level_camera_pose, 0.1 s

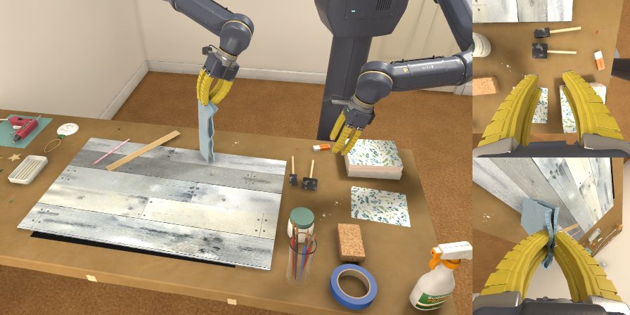R -106 624 1006, -44 89 -14, -77 -45 -44, 3. L 308 719 899, -26 96 3, 10 0 99, 42. Camera 1607, -1 65 76, 100 1 0
R473656502456589486423455456003 L577680475474596503510500599042

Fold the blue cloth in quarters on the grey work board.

R475656507468594486424466445001 L577680475474597503510500599040
